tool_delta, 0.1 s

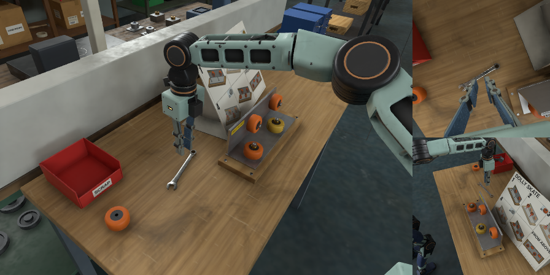R -39 526 579, 0 100 0, 64 0 77, 21. Camera 615, 3 65 76, 100 -5 0

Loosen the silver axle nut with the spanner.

R501501503500500519500
